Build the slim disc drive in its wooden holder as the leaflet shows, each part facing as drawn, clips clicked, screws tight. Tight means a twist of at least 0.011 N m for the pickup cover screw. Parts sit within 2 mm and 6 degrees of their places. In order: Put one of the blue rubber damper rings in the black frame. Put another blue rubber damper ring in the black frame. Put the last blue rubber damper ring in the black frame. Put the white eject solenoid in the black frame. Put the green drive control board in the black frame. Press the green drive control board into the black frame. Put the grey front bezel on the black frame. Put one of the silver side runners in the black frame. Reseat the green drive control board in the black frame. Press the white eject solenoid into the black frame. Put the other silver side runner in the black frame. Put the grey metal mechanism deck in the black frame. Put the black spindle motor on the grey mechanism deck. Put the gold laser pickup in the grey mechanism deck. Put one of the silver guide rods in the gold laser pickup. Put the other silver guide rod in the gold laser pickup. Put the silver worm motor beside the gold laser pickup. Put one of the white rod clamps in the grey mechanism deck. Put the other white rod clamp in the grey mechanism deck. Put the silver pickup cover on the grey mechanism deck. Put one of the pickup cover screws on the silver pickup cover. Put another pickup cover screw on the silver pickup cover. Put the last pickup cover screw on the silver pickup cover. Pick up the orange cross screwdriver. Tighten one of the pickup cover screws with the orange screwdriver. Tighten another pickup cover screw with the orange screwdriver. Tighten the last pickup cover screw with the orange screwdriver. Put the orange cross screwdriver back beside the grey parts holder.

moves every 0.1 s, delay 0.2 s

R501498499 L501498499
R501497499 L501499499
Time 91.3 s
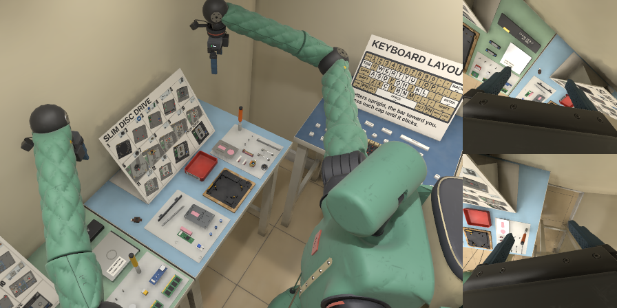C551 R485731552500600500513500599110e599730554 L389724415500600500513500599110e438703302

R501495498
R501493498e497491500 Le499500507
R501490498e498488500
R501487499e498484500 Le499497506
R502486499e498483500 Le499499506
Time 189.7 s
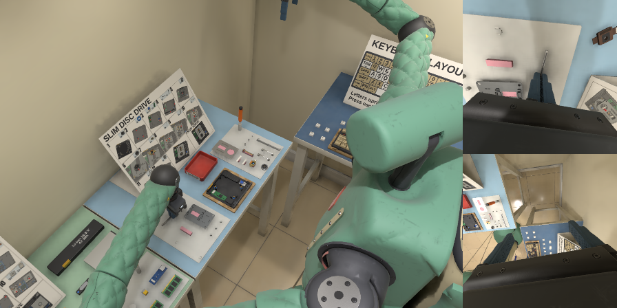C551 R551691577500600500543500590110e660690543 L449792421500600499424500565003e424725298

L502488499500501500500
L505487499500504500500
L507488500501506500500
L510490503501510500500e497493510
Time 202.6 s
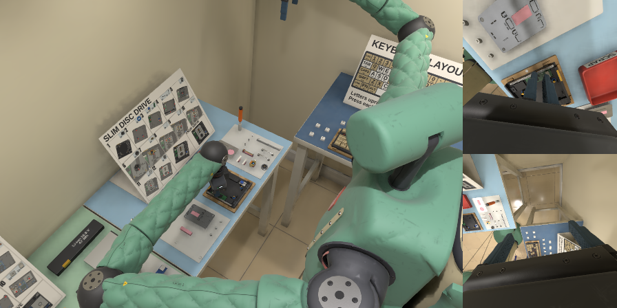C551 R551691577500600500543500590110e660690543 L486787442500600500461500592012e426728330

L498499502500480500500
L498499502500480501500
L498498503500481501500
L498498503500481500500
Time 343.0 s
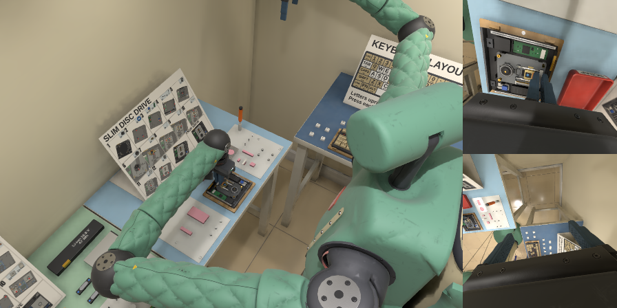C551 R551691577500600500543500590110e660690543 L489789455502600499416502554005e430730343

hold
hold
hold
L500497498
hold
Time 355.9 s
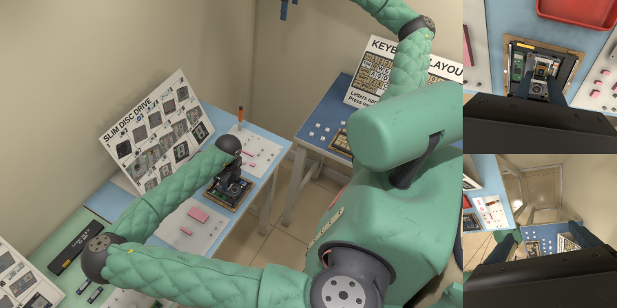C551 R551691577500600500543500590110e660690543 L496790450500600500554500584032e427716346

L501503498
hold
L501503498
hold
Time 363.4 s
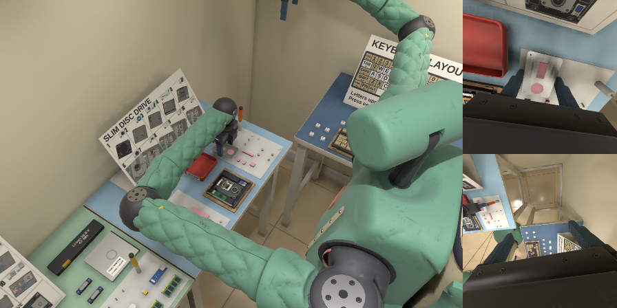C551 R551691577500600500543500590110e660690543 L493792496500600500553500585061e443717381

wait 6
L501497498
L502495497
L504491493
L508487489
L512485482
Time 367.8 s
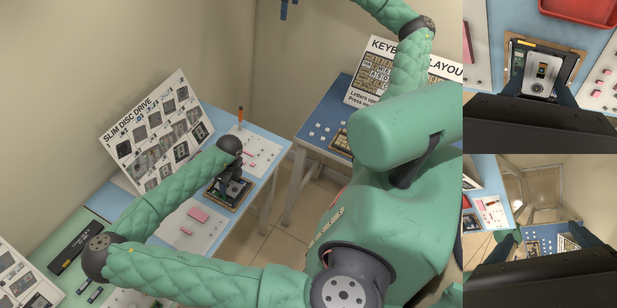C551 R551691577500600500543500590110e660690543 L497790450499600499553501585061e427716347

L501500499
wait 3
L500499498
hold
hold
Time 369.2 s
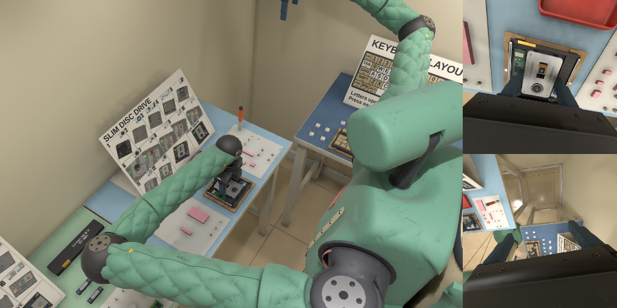C551 R551691577500600500543500590110e660690543 L497790450500600500553500585076e427716346

hold
hold
L500498498500500500497
hold
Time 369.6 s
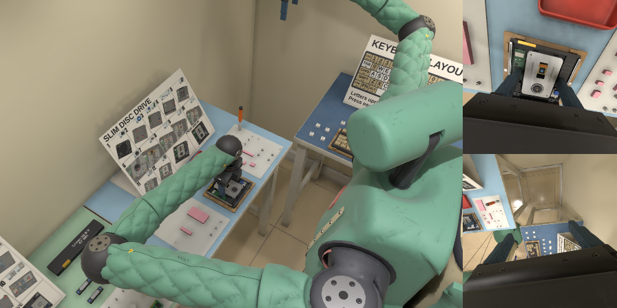C551 R551691577500600500543500590110e660690543 L497790450500600500553500585073e427716347

hold
L501498499500500500497
hold
hold
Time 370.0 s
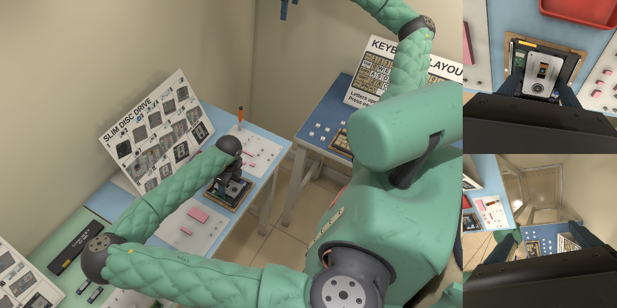C551 R551691577500600500543500590110e660690543 L497790450500600500553500585067e427716346

hold
L500496499
L501494499500500501497
L501492502500500501507
L502491504500500500500
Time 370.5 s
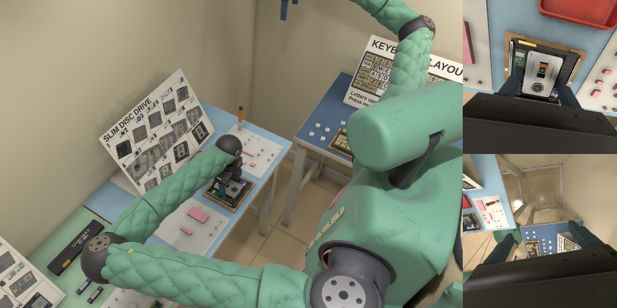C551 R551691577500600500543500590110e660690543 L497789450499600500553501585064e427715347

L502493503
hold
hold
hold
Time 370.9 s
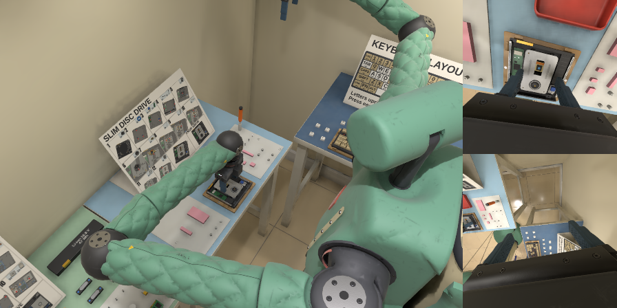C551 R551691577500600500543500590110e660690543 L497787451499600499553501585064e427714348

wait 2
L504496509500500500497
L507493520
L510494529
L511498533501500500497
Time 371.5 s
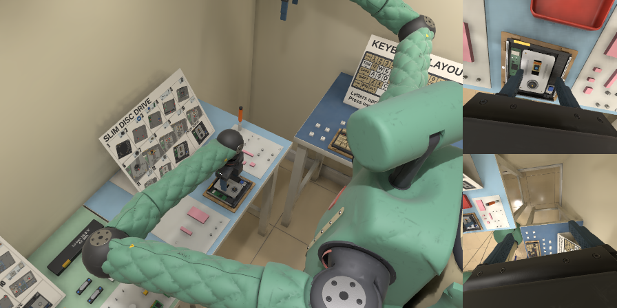C551 R551691577500600500543500590110e660690543 L499786455499600499553501585061e428714352

L513499535
L514498535501500500497
L514497535
L514497536500500500497
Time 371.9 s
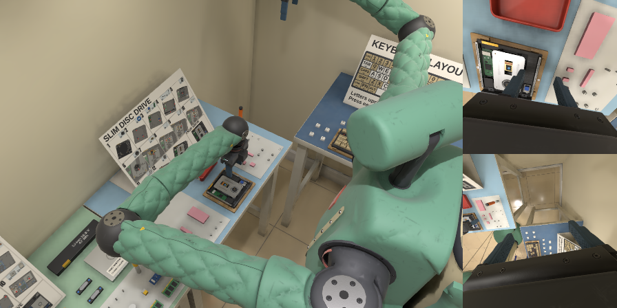C551 R551691577500600500543500590110e660690543 L504785470500600500553501585055e434714366

L515497537
L514498536501500500497
L513499535
L511500533501500500497
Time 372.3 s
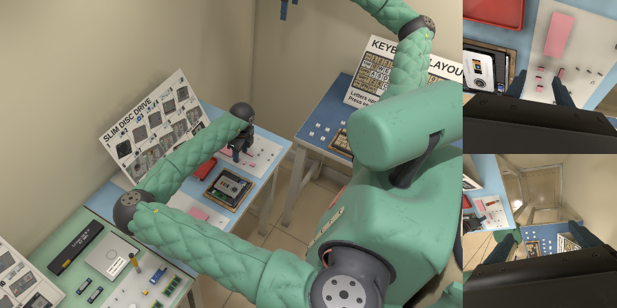C551 R551691577500600500543500590110e660690543 L509785486500600499553501585049e442715380

L508502529
L506504524501500500497
L504506518
L502506511501500500497
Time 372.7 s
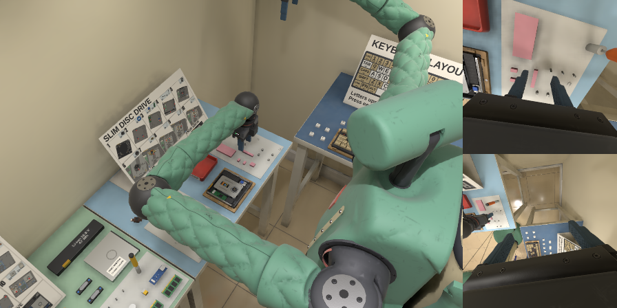C551 R551691577500600500543500590110e660690543 L513786499500600500553500585043e449716390

L500504505
L501502502500500500497
L501501500
L501499499500500500497
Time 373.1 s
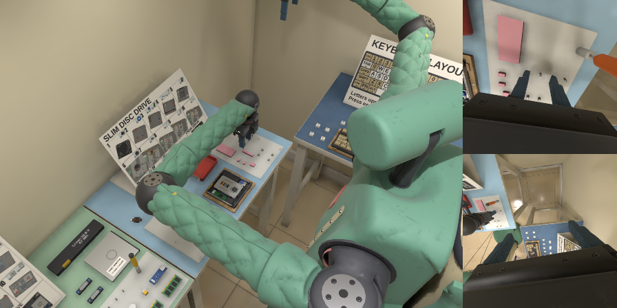C551 R551691577500600500543500590110e660690543 L513789502500600500553500585037e451717393

hold
L500498499501500500497
hold
L500499498500500500497
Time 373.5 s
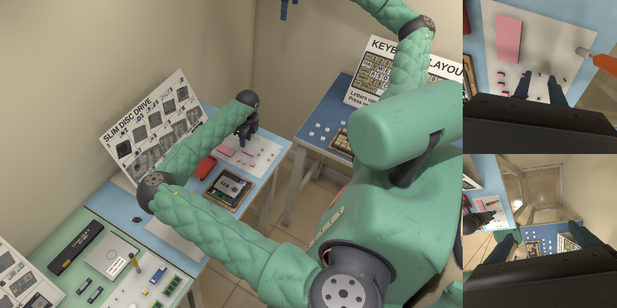C551 R551691577500600500543500590110e660690543 L513789502500600500553500585031e451717393

hold
L501498499500500500497
L501498499
L501498499500500501497
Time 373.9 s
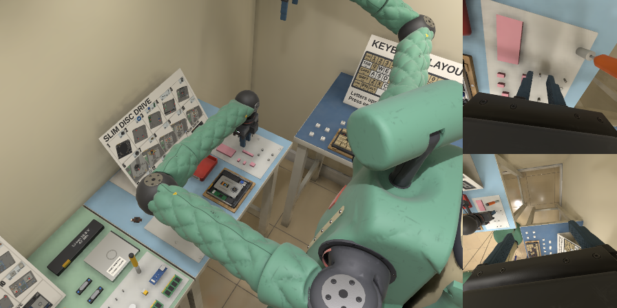C551 R551691577500600500543500590110e660690543 L513789502500600500553500585025e451717393

hold
L501498499500500500497
hold
L500499498500500500497
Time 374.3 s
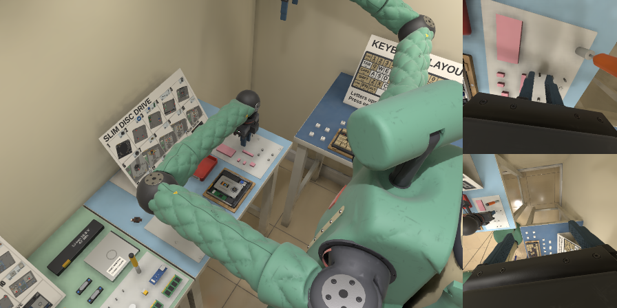C551 R551691577500600500543500590110e660690543 L513789502500600500553500585019e452717393

hold
L500499499500500500496
hold
L501500499
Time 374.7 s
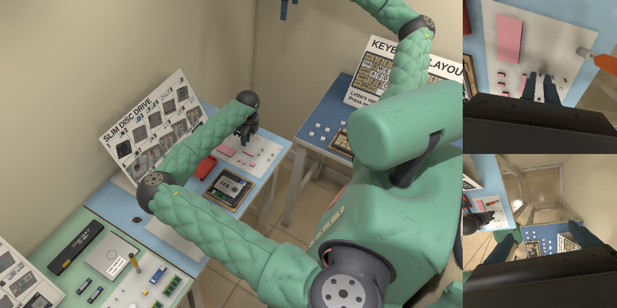C551 R551691577500600500543500590110e660690543 L513789502500600500553500585012e451717393

L500501499
L500502499
hold
L500500498501501500503
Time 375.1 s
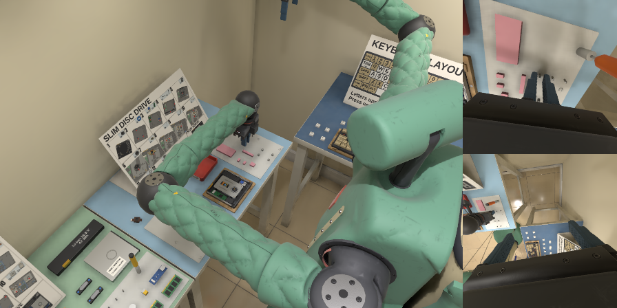C551 R551691577500600500543500590110e660690543 L513790502500600500553500585012e452717393

L500499498501501500497
L500499498500500500500
L501498499500500500496
hold
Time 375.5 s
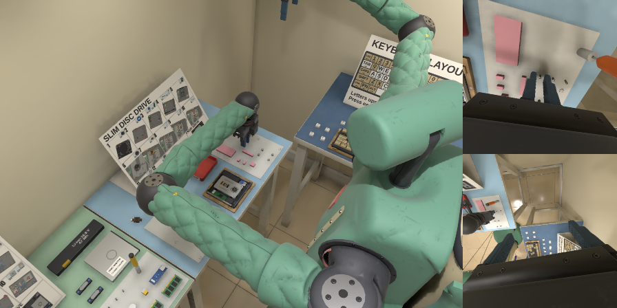C551 R551691577500600500543500590110e660690543 L513791502500600500554500584008e451717392

hold
L501498499500500500497
hold
hold
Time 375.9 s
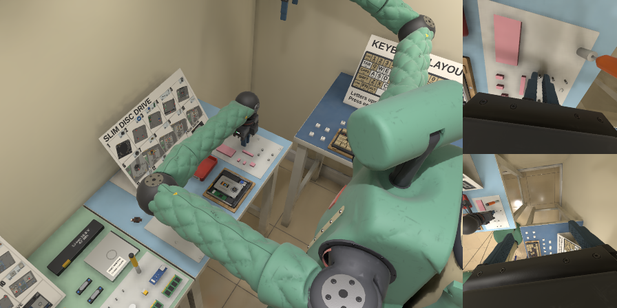C551 R551691577500600500543500590110e660690543 L513791502500600500554500584011e451717393

L500499498
hold
hold
hold
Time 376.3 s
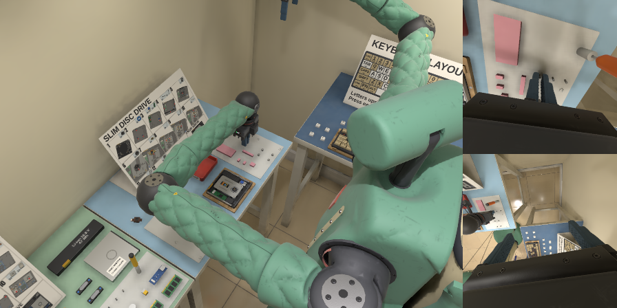C551 R551691577500600500543500590110e660690543 L513791502500600500554500584006e451718392

L501498499500500500503
L501498499500500500503
L500498499500500500497
L500498499500500500497
hold
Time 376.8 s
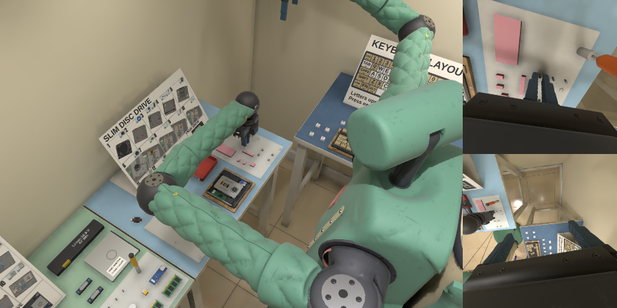C551 R551691577500600500543500590110e660690543 L513791502500600500554500584004e452717393

hold
hold
hold
hold
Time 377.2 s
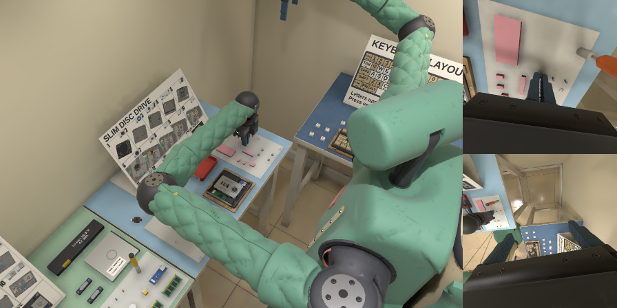C551 R551691577500600500543500590110e660690543 L513791502500600500554500584004e452717393

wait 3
L501497499
L501494498
L500492497
L498489493
L495487488e495500494
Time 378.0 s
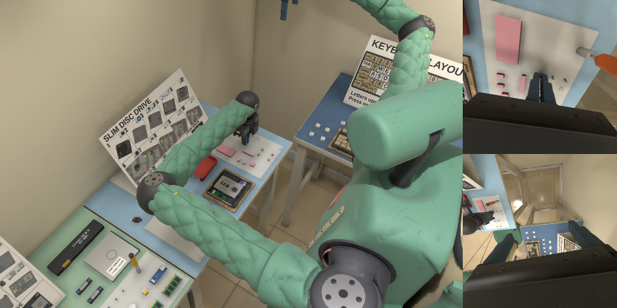C551 R551691577500600500543500590110e660690543 L513789502500600500554500584004e451717392

L491487479e490500487
L487490472e485500481
L485493468
L483496465500499500500
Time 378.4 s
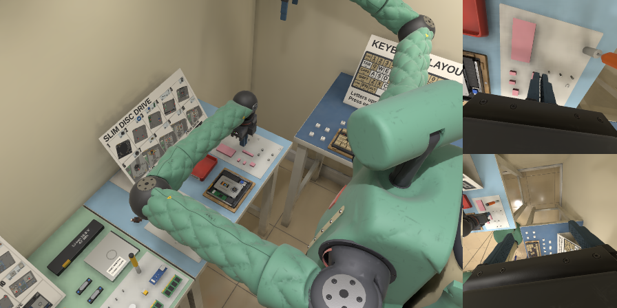C551 R551691577500600500543500590110e660690543 L510785495500600500554500584004e446715386

L482497465
L482499465
L482499466
L483499466
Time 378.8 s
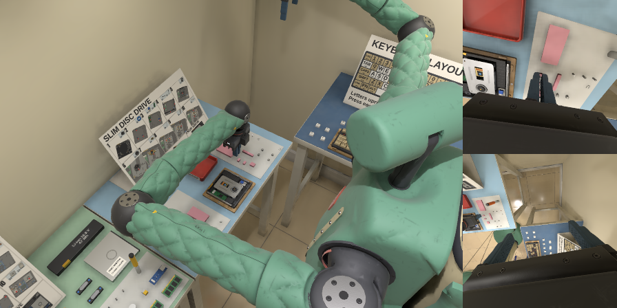C551 R551691577500600500543500590110e660690543 L502784480500600501553500585004e437714372

L482499464
L482499464
L481499463
L483500466
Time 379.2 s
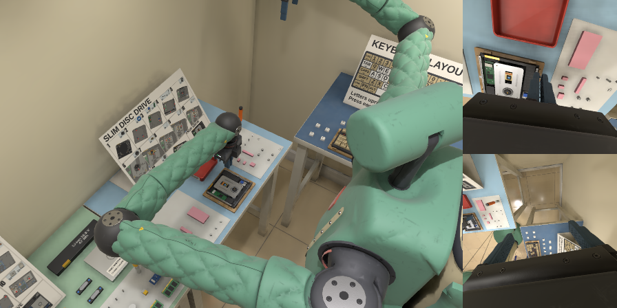C551 R551691577500600500543500590110e660690543 L494784466500600500553500585004e430713358

L484501469
L485502474
L489504481
L493505487
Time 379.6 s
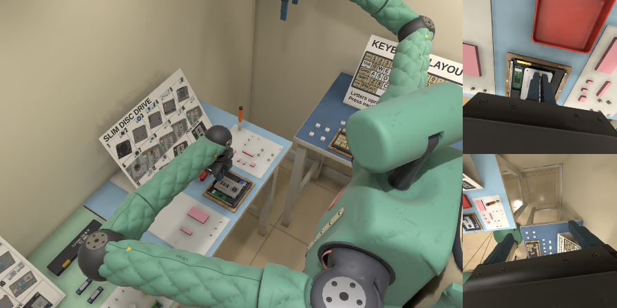C551 R551691577500600500543500590110e660690543 L488785453500600500553499585004e425712344

L497505493
L499503497
L500501498
hold
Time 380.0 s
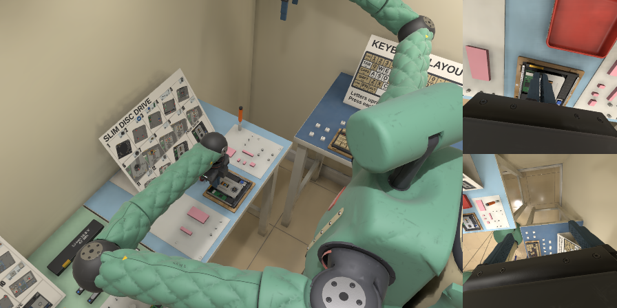C551 R551691577500600500543500590110e660690543 L485787450500600500553500585004e425713341

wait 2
L500499499
hold
L500499499
L500499499
L500500498
hold
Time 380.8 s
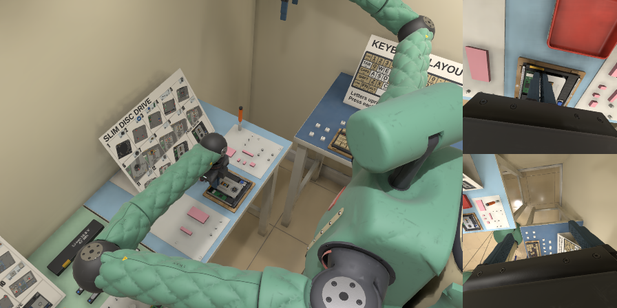C551 R551691577500600500543500590110e660690543 L485788450500600500553500585004e425713341

L500500499
L500500500
hold
hold
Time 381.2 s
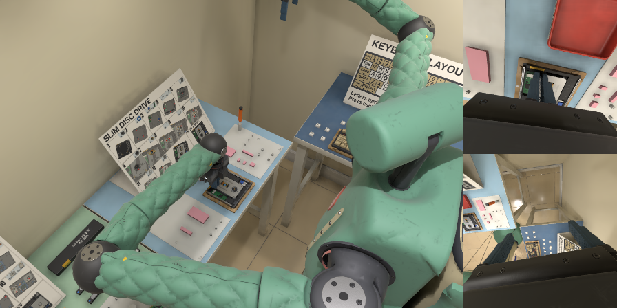C551 R551691577500600500543500590110e660690543 L485788450500600500553500585002e425714340

hold
L501498499
L501496499500500500510
L501495499
L500495499
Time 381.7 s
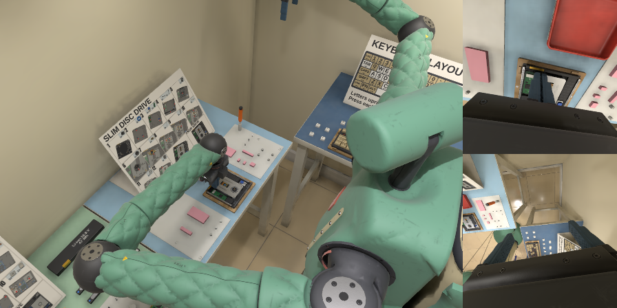C551 R551691577500600500543500590110e660690543 L485788450500600500553500585002e425713341

L500496499
hold
hold
L501498499
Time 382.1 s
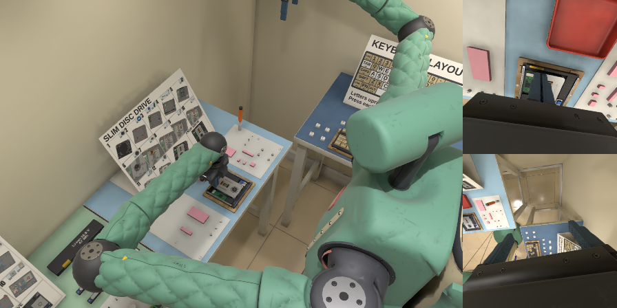C551 R551691577500600500543500590110e660690543 L485787450500600500553500585012e425713341

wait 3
L501498500
L503497503
L508495509
L512494516
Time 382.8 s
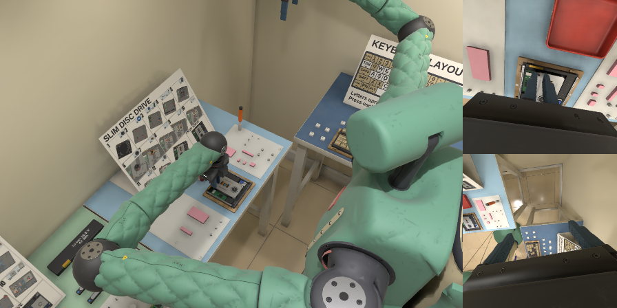C551 R551691577500600500543500590110e660690543 L486786451500600500553500585012e425713342

L517494525
L519495531
L521497534
L520498535
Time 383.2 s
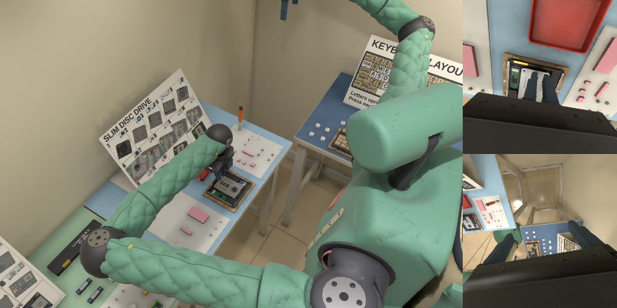C551 R551691577500600500543500590110e660690543 L492785461500600500553500585012e428713353

L520498535
L521498535
L522499535
L522500534
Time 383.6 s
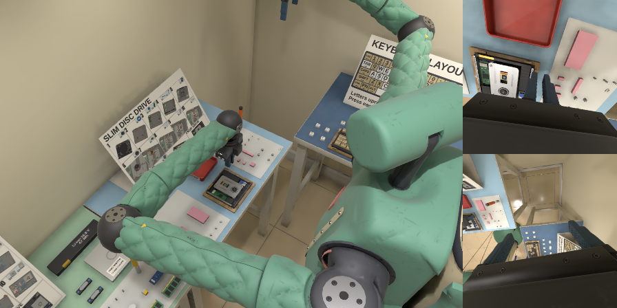C551 R551691577500600500543500590110e660690543 L500785476500600499553500585012e435714369

L522500534
L521500534
L521500534
L521500533
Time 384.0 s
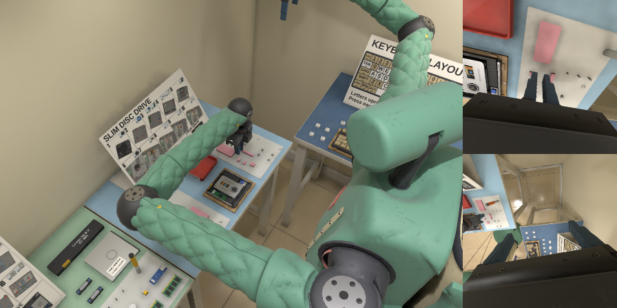C551 R551691577500600500543500590110e660690543 L509785491500600499553500585012e444715384

L518501531
L514503527e525509527
L508505518
L505506510
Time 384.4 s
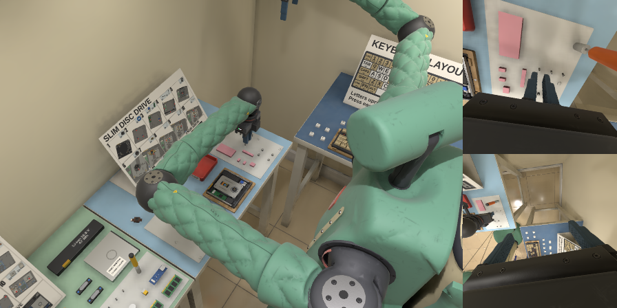C551 R551691577500600500543500590110e660690543 L516787505500600499553500585012e453716395

L502505505
L501504502
hold
hold
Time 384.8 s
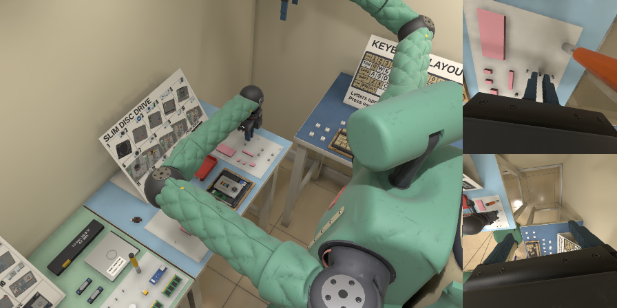C551 R551691577500600500543500590110e660690543 L517789508500600500553500585012e456718398

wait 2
L500499498
L500500498
L500501498
L501501499
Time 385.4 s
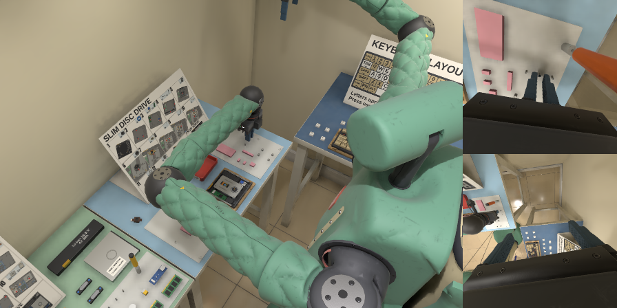C551 R551691577500600500543500590110e660690543 L517790508500600500553500585012e456718398

hold
L501499499
L500499498500500500497
hold
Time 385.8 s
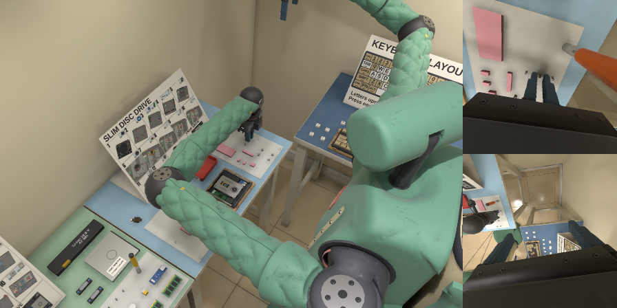C551 R551691577500600500543500590110e660690543 L517791508500600500553500585012e456718398

hold
hold
L501498499500500500497
hold
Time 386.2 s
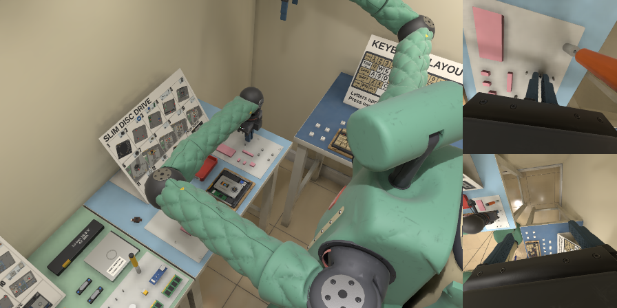C551 R551691577500600500543500590110e660690543 L517791508500600500553500585008e456718398

hold
hold
hold
L500499499501500500508
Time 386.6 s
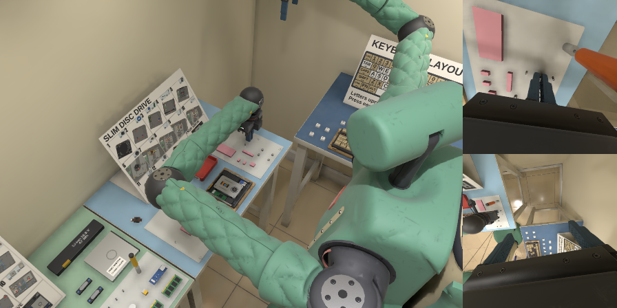C551 R551691577500600500543500590110e660690543 L517791508500600500553500585004e456718398

hold
hold
hold
hold
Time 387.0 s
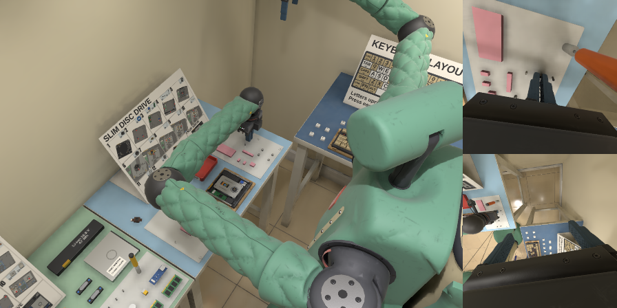C551 R551691577500600500543500590110e660690543 L517791508500600500553499585004e456719398

hold
L501498498
L500497498
L500494498
L500492497
L499489492
